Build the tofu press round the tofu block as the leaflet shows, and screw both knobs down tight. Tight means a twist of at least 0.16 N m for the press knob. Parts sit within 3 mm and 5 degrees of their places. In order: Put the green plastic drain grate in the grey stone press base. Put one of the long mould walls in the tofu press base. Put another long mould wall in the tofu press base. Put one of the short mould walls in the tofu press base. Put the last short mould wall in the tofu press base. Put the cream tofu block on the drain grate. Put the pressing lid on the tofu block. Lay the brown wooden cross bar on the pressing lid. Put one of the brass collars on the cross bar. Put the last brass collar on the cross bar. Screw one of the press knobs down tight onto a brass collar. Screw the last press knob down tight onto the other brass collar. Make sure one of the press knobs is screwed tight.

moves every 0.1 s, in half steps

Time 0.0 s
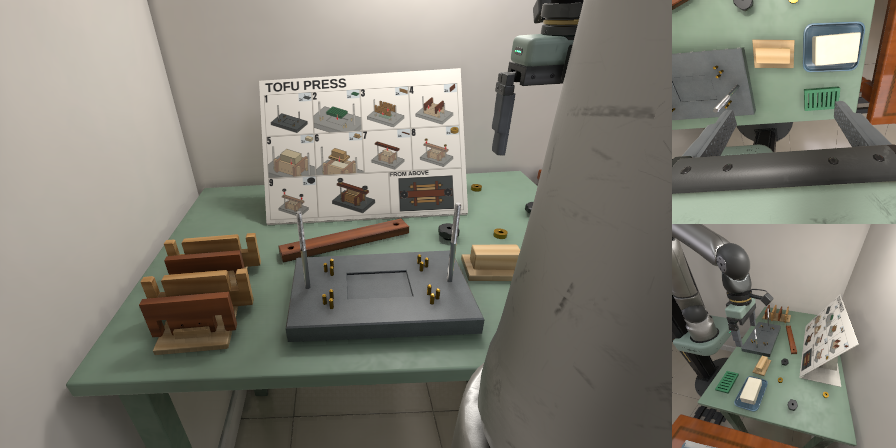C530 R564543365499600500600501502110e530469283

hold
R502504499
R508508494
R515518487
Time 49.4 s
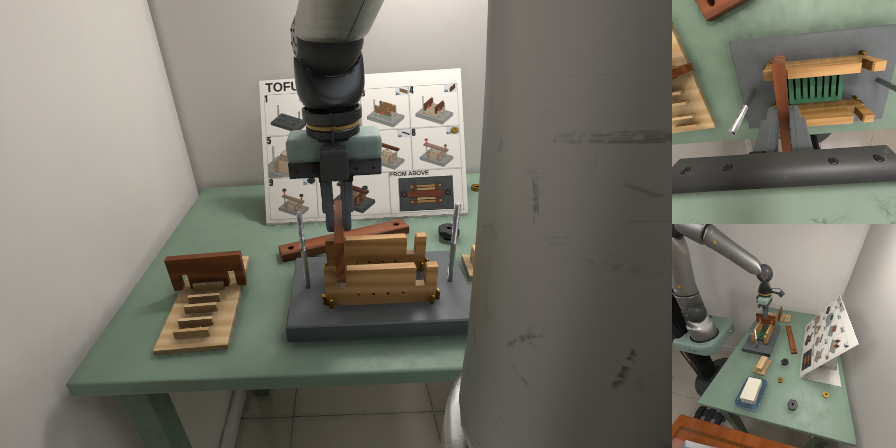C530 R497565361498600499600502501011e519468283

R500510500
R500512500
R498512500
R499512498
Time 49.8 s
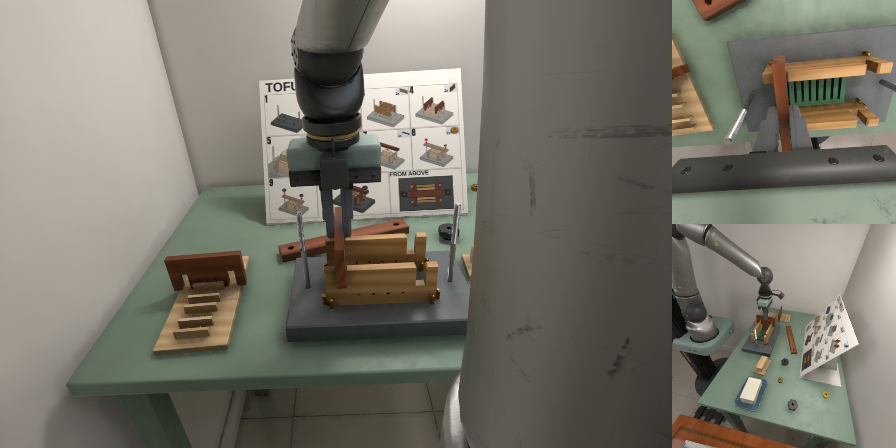C530 R497568361499600499600501501011e519468284

R500510498
R502508500
R502510500
R500510500
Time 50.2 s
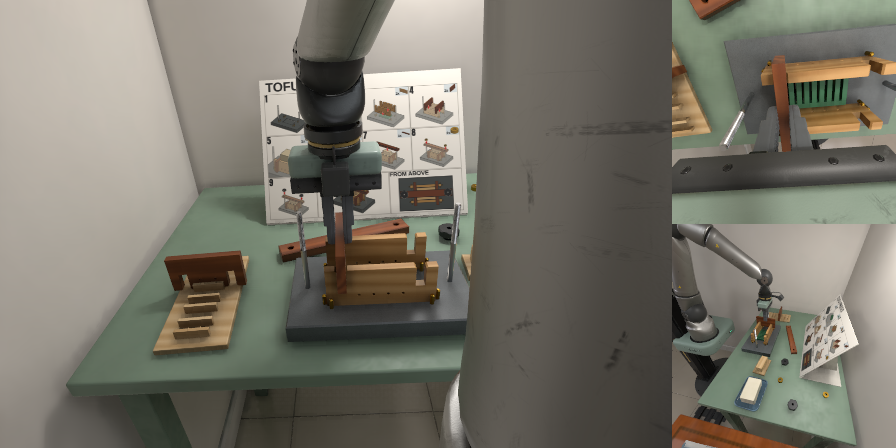C530 R497570361498600499600502501011e519469285

R500510500
R500510500
R500508500
R500508500
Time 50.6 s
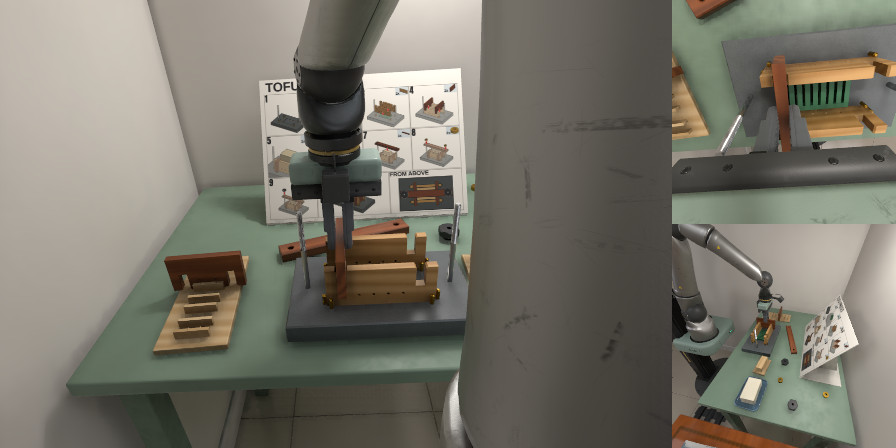C530 R497572361499600499600501501011e519469287

R500510500
R500510500
R502510500
R502512499
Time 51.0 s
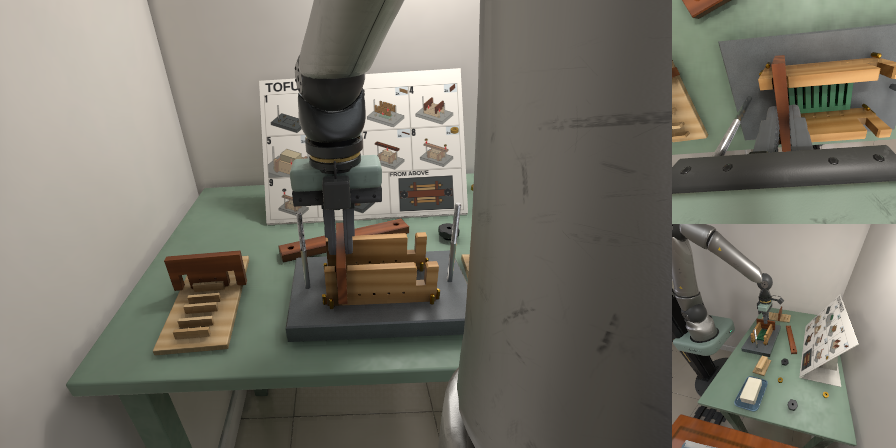C530 R497575361498600499600502501011e519469288

R500512498
R500510500e509502506
R500510500
R500510500
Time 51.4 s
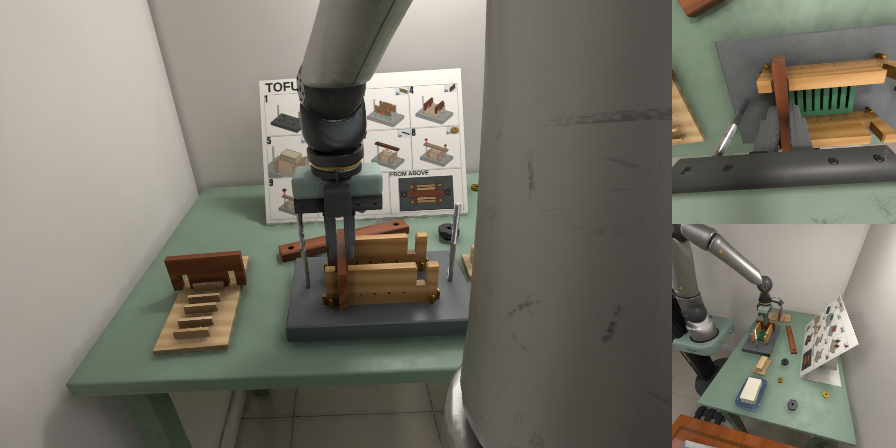C530 R497577361498600499600502501011e521470289

R498510500
R498508501
R500506502
R500500500
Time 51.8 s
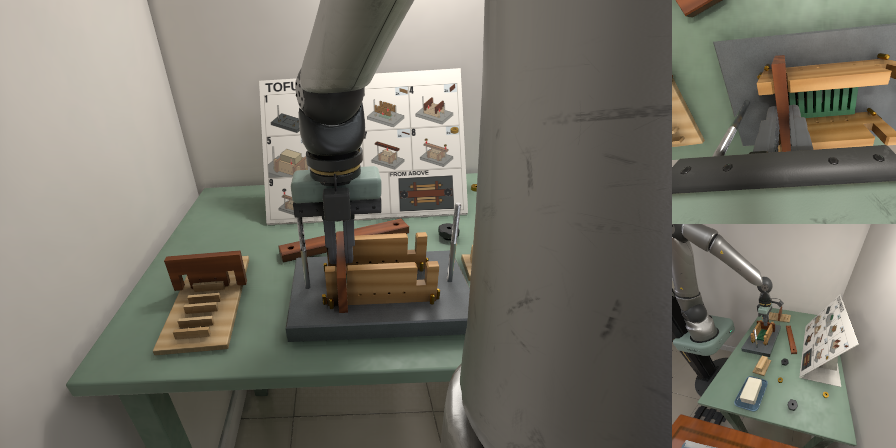C530 R497578361499600500600501501011e521470290

hold
hold
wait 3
R498500500500500500525
hold
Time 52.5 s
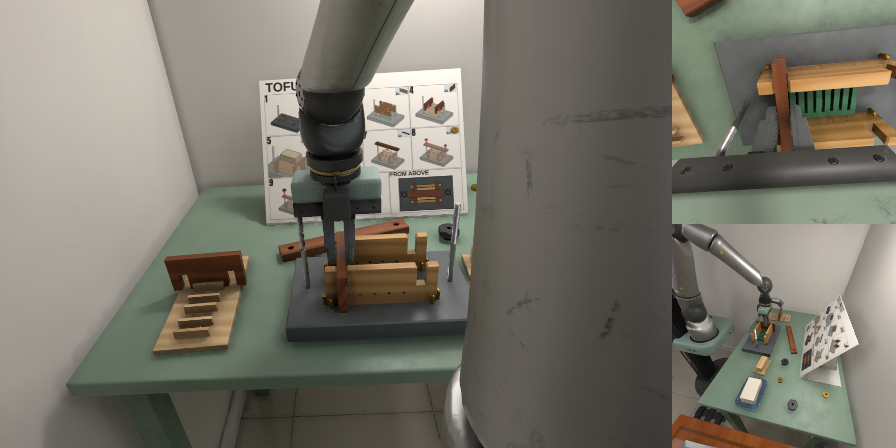C530 R497578361499600500600501501029e521470290

hold
hold
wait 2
R500496500
R500490500
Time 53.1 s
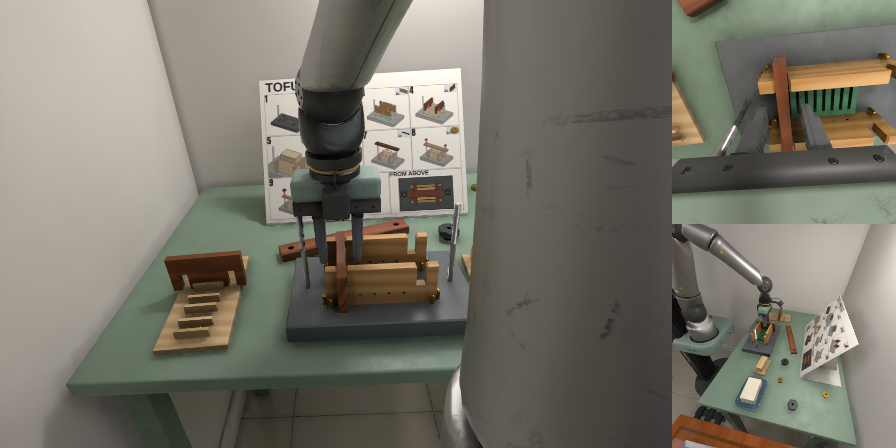C530 R497577361499600500600501501036e521470290

R500478502
R501468502
R502458500
R502448500
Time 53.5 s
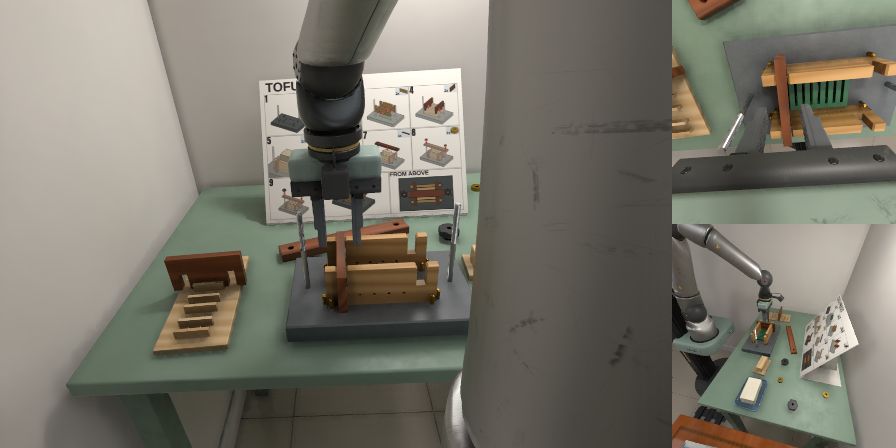C530 R497571361499600500600501501036e520469286

R502436499
R500430498
R496430499
R489438502500496500500
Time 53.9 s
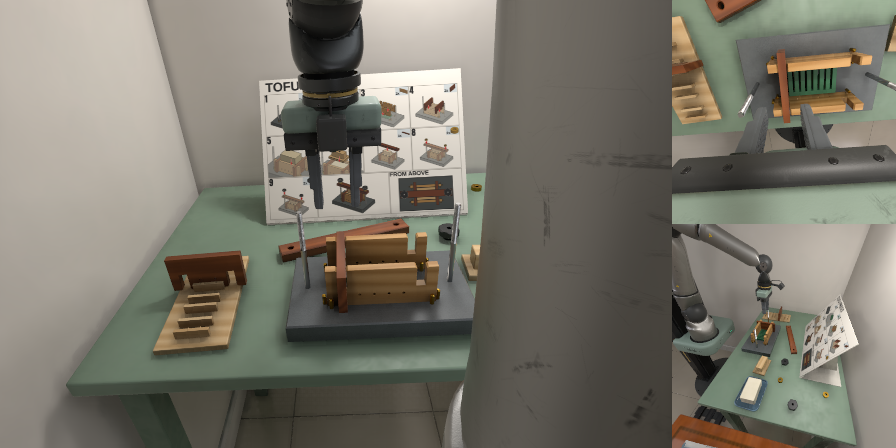C530 R496554361498600500600502501036e518468279

R480460506500484500500
R473484508498472500500
R470496507498466500500
R468500505500466500500
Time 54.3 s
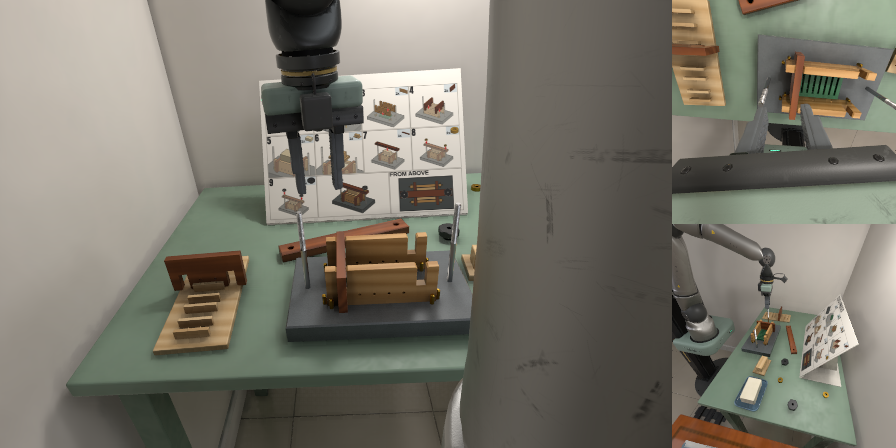C530 R490550362499600499597501522036e518468280

R468502507502466500500
R470502507500466500500
R470500507500466500500
R470500507500466502500
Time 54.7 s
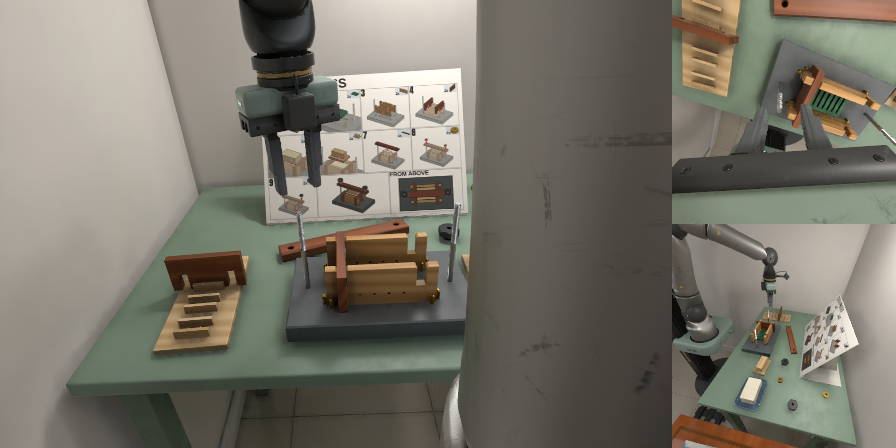C530 R483550364499600499588501547036e518468284

R468500507500466502500
R467502509500466500500
R467500509500466500500
R468502507500466500500
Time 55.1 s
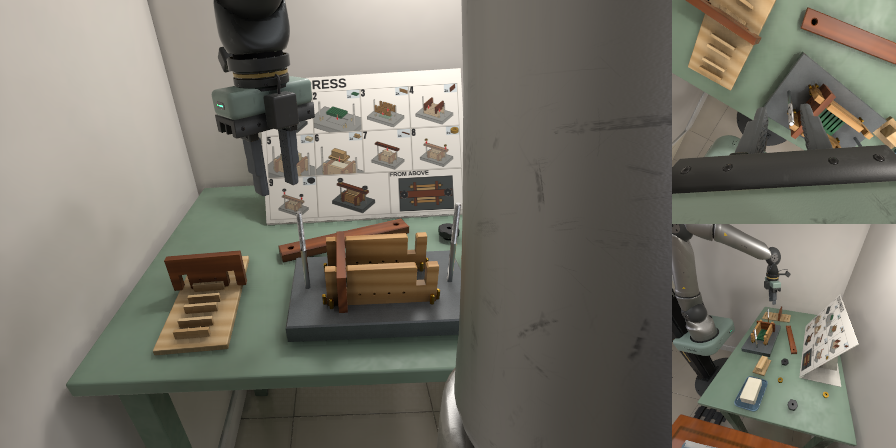C530 R476551366499600498573502569036e517469289

R467502509502466500500
R467500509502466500500
R468500507500466500500
R468502507500466500500
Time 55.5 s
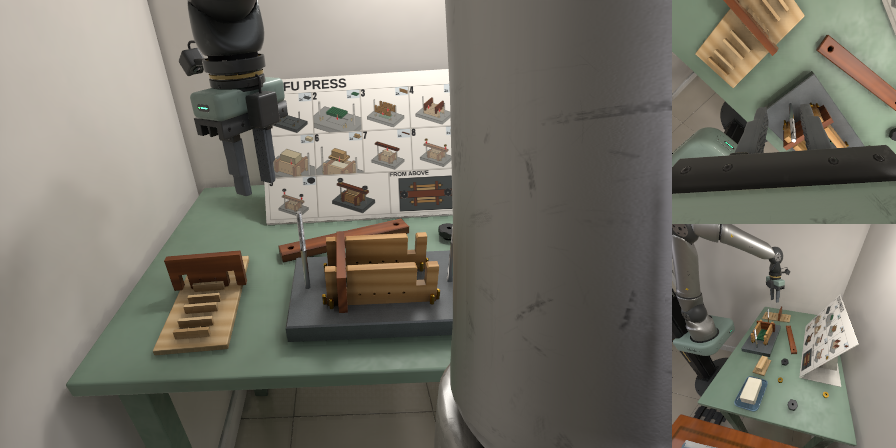C530 R470551368499600499555502584036e517471294

R468504507500468500500
R468502507500468500500
R468506507500466500500
R463514508500466502500e502514535
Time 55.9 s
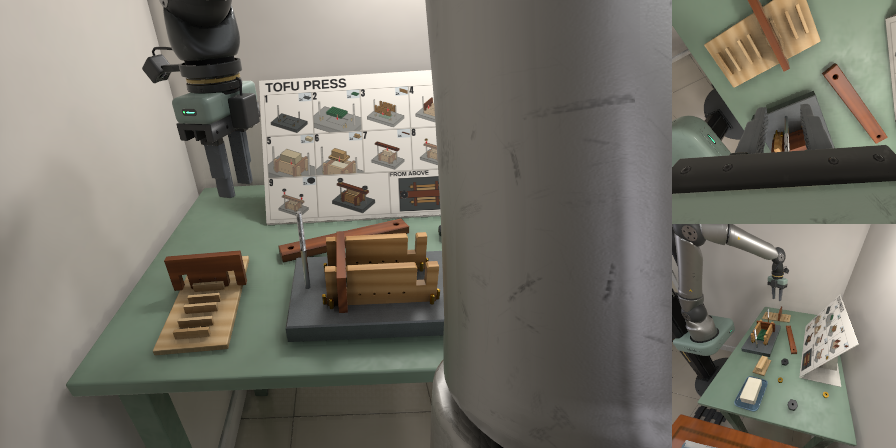C530 R462552369500600498531502595036e516473300

R455532508500468500500
R447548508500472500500
R441556505500472500500
R445560506502472500500
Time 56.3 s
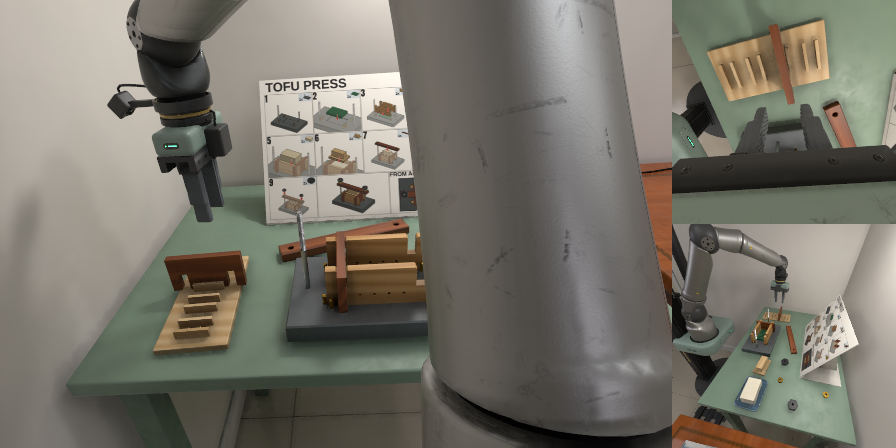C530 R449563371500600498505502600036e513478311

R453562505501476502500
R466562504500482502500
R481556502
R490550500500498500500
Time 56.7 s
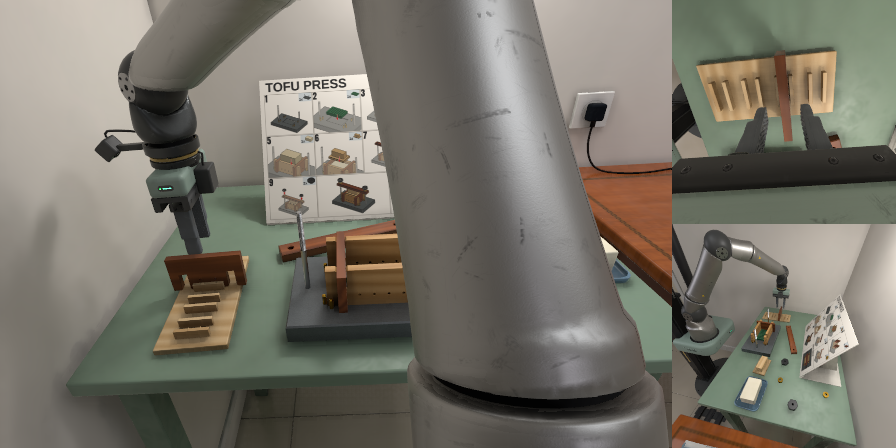C530 R443576372500600498494502600036e509484320

R498542500
R500536502
R500522500
R500514500
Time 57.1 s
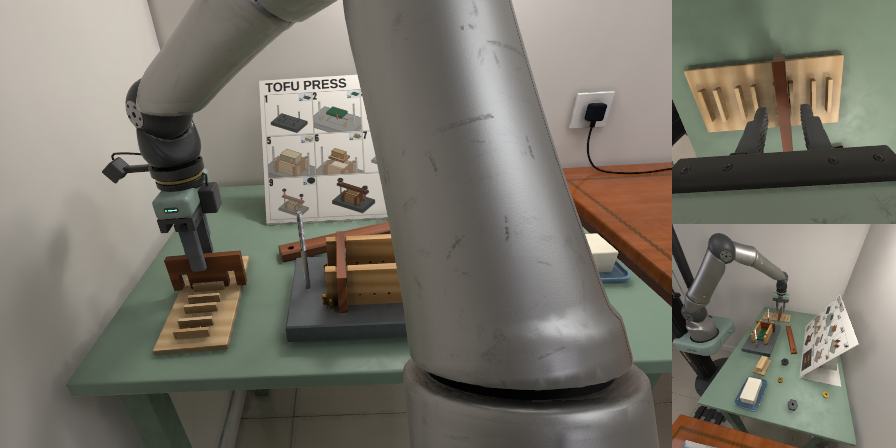C530 R443583372500600498494502600036e508486323

hold
hold
hold
R502502500
R502502500500500500464
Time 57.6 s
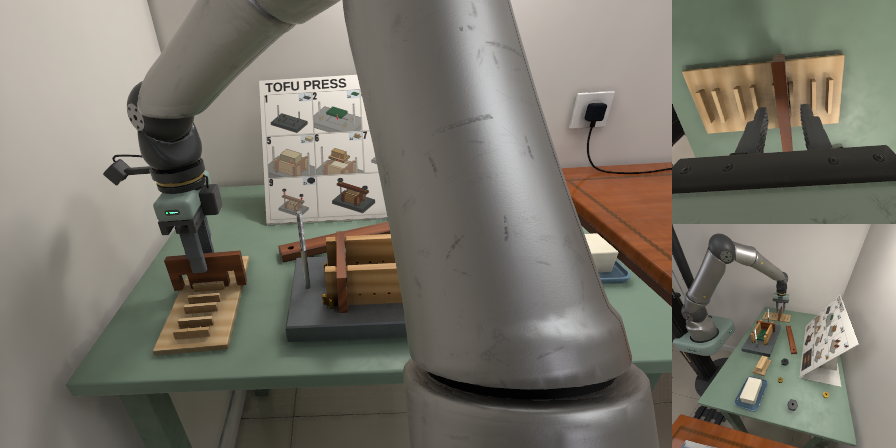C530 R443583372500600498494502600036e508487323

hold
hold
R500502500
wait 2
R500496500
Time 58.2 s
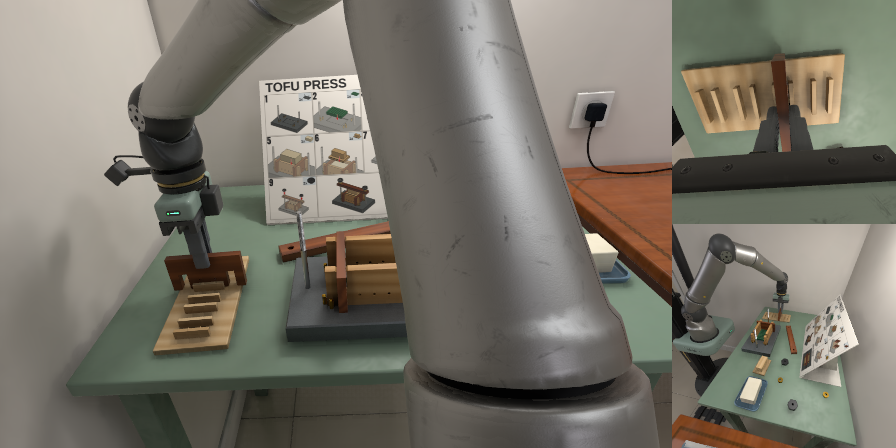C530 R443584372500600498494502600011e508487323

R500490502
R500478502
R500468500
R499456498
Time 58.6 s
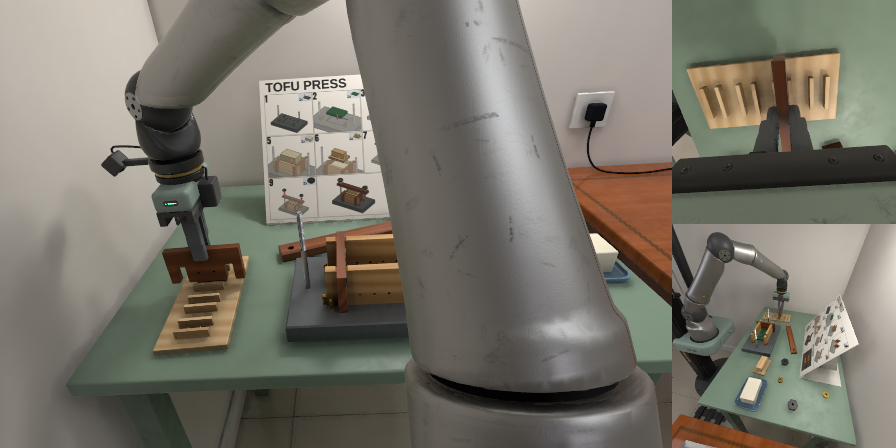C530 R443580372500600498494502600011e509485321

R498446500
R500436500
R504432499500502500500
R513432497500510500500
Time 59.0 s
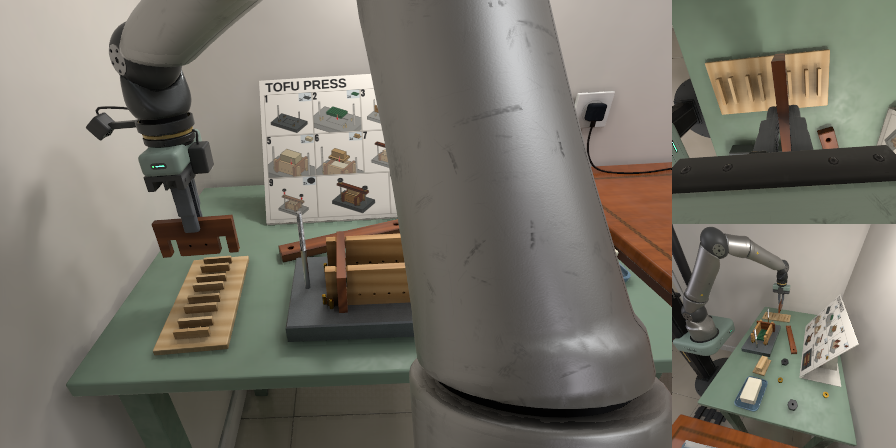C530 R443566372500600498495502600011e510482316

R521436497500522500500
R526440496500530500500
R530446495500532500500
R534446494500534498500
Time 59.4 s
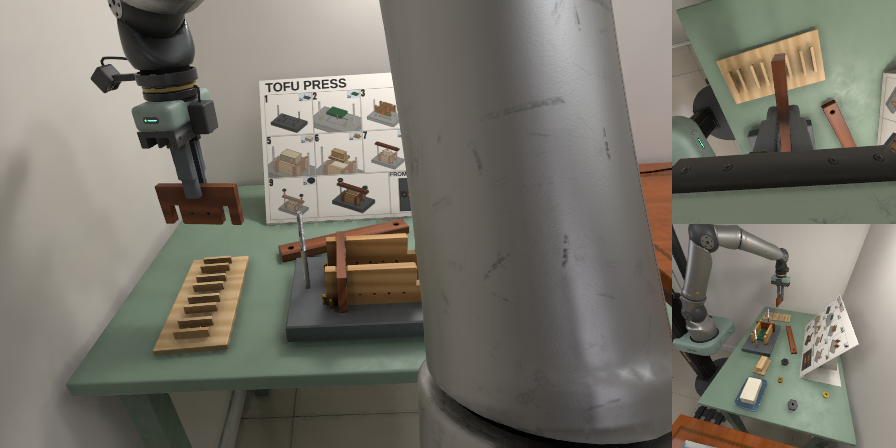C530 R449552371499600499515502599011e512477308

R535448492500536500500
R535454492498534500500
R541462493498534500500
R543476494500534500500
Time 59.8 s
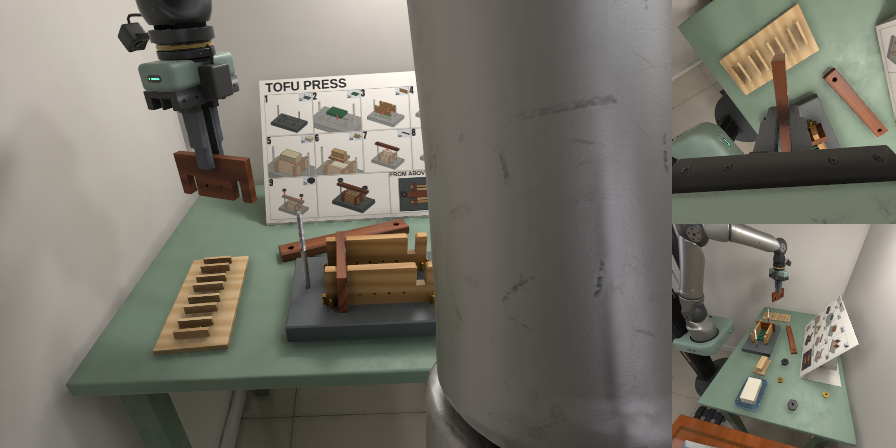C530 R457542369499600498541502591011e514473299

R545488490500534500500
R547496493500534498500
R547500493500534498500
R547500493500534500500
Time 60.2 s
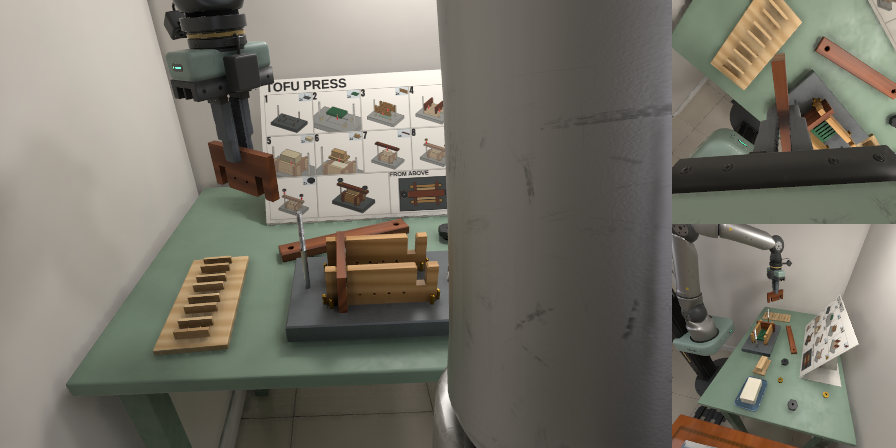C530 R466540367499600499561501579011e516470291

R547500491500534500500
R549500491498534500500
R549500491498534500500
R549498493500534500500
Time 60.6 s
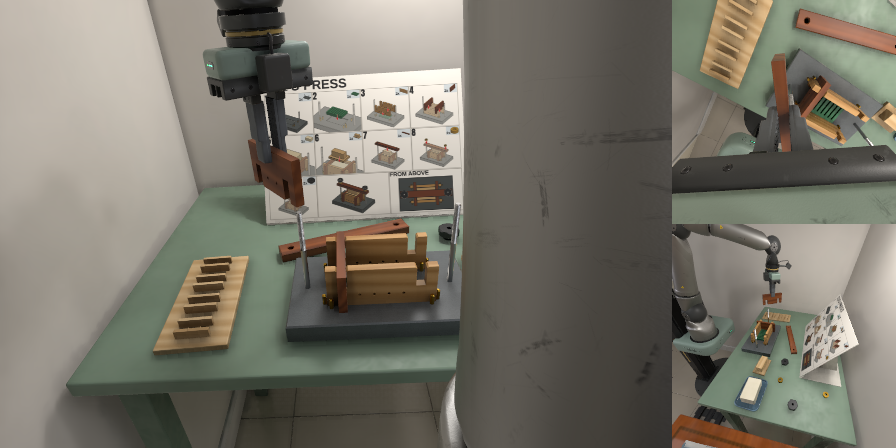C530 R479540365499600499582502557011e517469284

R547498493500534500500
R550500495500534500500
R551502494500534500500
R551498494500536498500
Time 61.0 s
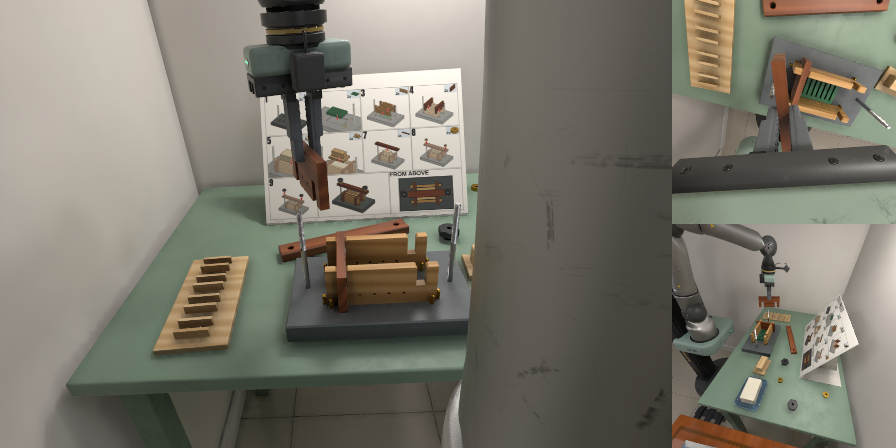C530 R490540363498600499594502533011e517468279

R549498493500534498500
R551500494500534500500
R551504492500532500500
R555510494500524500500
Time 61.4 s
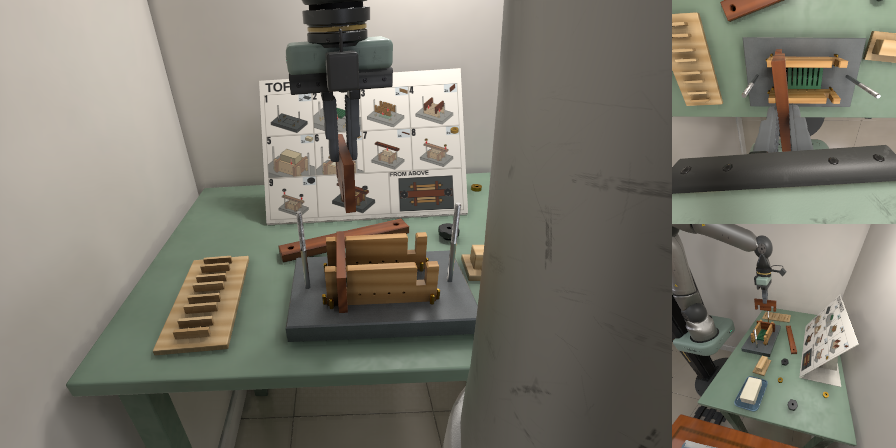C530 R501541362498600500600502507011e517467274

R556518497498514500500
R562526500498506500500
R563532503
R560534500
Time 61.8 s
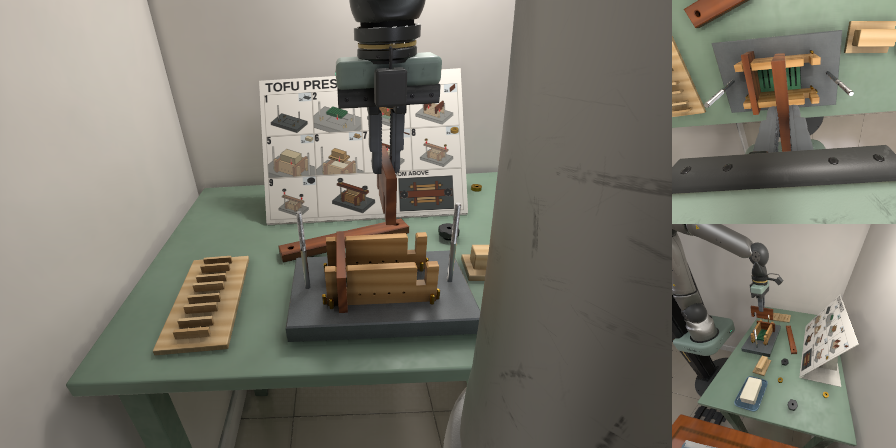C530 R514546361498600499600502501011e518467274

R552538498
R535542498
R518546500
R506542501
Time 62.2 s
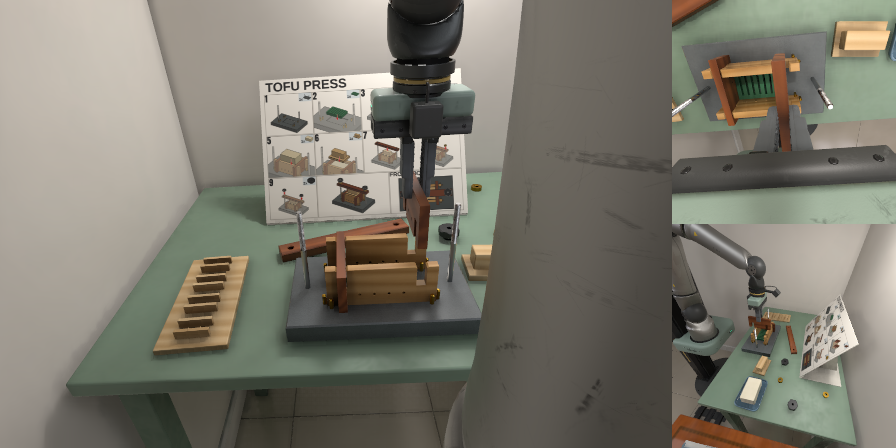C530 R523555361498600499600502501011e520467277

R502534500
R502522499
R502514499
hold
